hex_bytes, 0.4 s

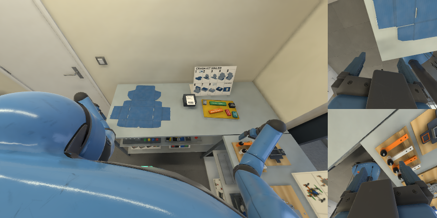R 583 743 252, 0 100 0, 92 0 -39, 94. L -514 743 447, 0 100 0, 92 0 -39, 94. Base. Head 23 55. Camera 910, 0 82 57, 100 0 0

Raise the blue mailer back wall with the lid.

8037FF8048008008000008037FF80480080080000084281D834800800
